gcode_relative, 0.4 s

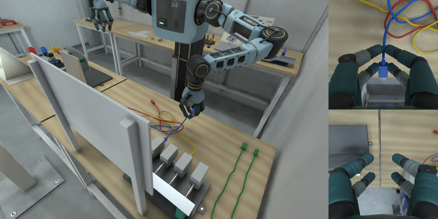R 397 -199 1149, 0 0 -100, -8 100 0, 29, tips 19 -23 131, 19 22 131, -19 23 131, -19 -23 131. L 382 356 892, 0 0 -100, 7 -100 0, 1, tips 18 9 129, 19 -8 129, -19 -14 131, -19 14 130. Base. Camera 872 618 1360, -59 -50 -64, -66 75 2

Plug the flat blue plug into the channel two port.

T1 G91 G1 X0.0 Y0.0 Z0.0 A0.0 B0.0 C0.0 S29.4
T2 G91 G1 X4.9 Y-16.2 Z10.7 A0.0 B0.2 C16.0 S0.4
